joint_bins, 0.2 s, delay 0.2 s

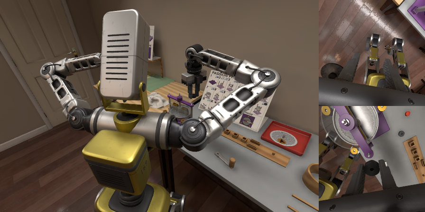R joints 120 47 -90 110 -63 103 -158, 366 -179 308, 0 0 -100, 69 -72 0, 28. L joints 139 54 -94 131 -45 97 -103, 246 174 323, 0 0 -100, -4 -100 0, 48. Torso joints 363. Base. Camera -339 -269 704, 78 31 -54, 31 -95 -10

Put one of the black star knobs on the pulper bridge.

128 128 128 128 127 127 127 42 128 128 128 128 128 128 128 111 128 128 128 128
